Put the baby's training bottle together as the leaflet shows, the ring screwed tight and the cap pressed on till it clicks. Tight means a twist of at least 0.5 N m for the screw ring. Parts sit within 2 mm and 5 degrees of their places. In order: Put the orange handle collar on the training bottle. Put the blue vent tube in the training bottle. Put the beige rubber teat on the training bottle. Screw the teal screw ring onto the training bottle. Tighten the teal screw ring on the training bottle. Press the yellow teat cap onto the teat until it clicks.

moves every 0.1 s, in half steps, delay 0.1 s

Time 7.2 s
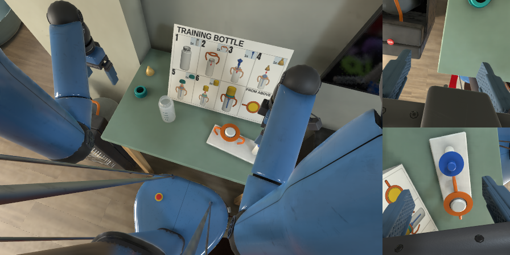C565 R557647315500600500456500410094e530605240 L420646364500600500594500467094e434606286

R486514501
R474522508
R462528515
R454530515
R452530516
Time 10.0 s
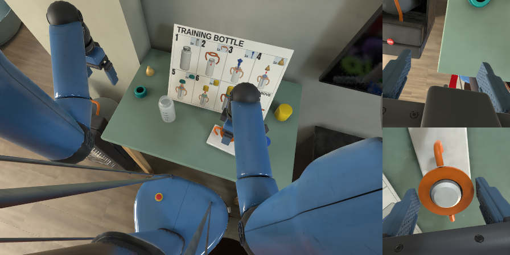C565 R534672323500600500456500410072e535605242 L421646364500600500594500467094e434606286

hold
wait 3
R504494498
R504482498
R502464497
R502448497
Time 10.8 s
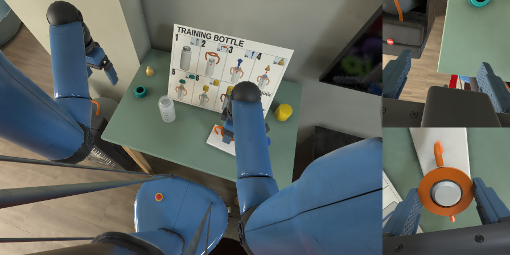C565 R535670323500600500456500410071e535605242 L421646364500600500594500467094e434606286

R500440496
R499438497
R496442500
R489448503
R474464508
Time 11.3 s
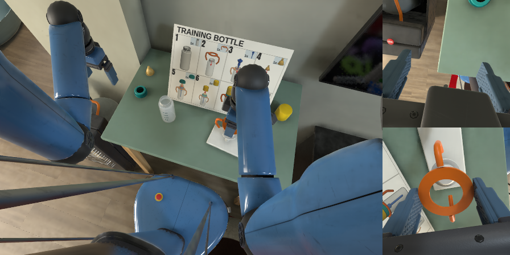C565 R534654323500600501456501410071e535605242 L421646364500600500594500467094e434606286

R460480514500502500500
R448488519
R441492522501502503500
R440492524501504503500
R441492522
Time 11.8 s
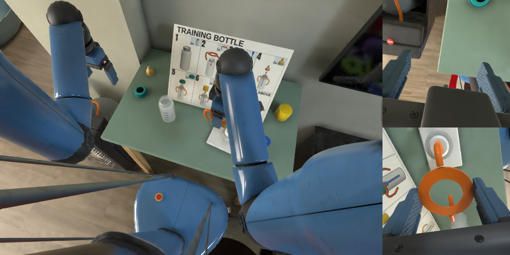C565 R522647328500600501454501411071e536606249 L421646364500600500594500467094e434606286

R441490522500504500500
R441490519
R441492519501502503500
R441492519501504503500
R441492519
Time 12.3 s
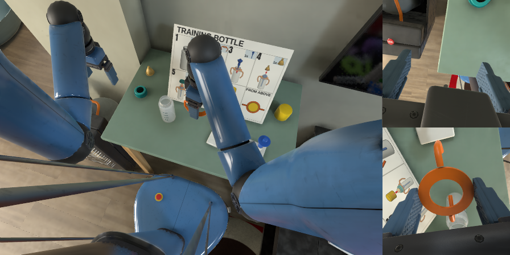C565 R505644334500600501452501412071e533605260 L421646364500600500594500467094e434606286

R441492519500502500500
R442492517500504500500
R443492516
R457494510
R475498507
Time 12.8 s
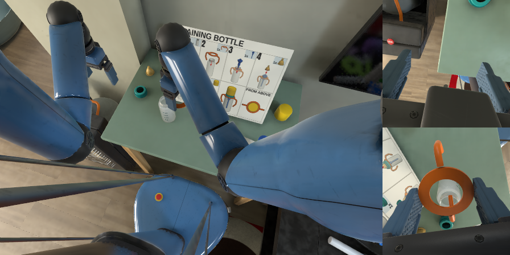C565 R486641340501600500449501414071e525603272 L420646364500600500594500467094e434606286

R490502501
hold
hold
hold
hold
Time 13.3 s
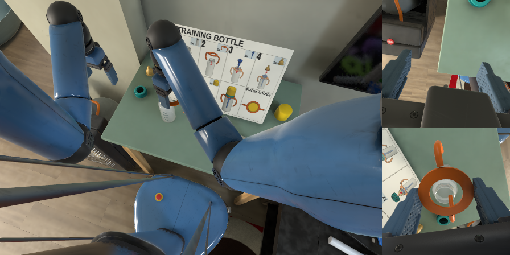C565 R484641341500600500449501414071e524603273 L421646364500600500594500467094e434606286

R499502502
R495502509
R487502515
R479504520
R475502523
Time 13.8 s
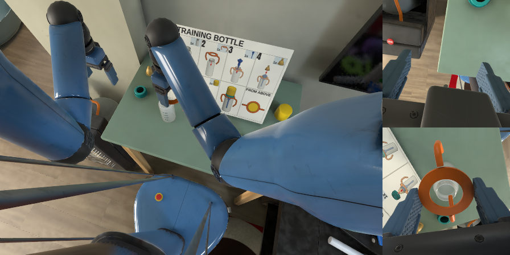C565 R483641343500600500449500414071e523602275 L421646364500600500594500467094e434606286

R475502523
R480508519
R486516513
R493528505
R498536499
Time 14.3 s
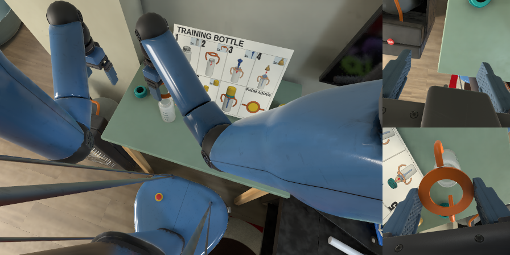C565 R476643350500600500449500414071e518600281 L420646364500600500594500467094e434606286

R502538497502502501500
R502538497
R502538497
R502534497
R502526497
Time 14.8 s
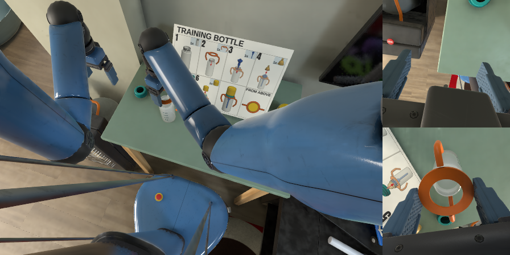C565 R476654350500600501448501414071e519600280 L421646364500600500594500467094e434606286

R504518498
hold
R502502497
hold
hold
R499502497
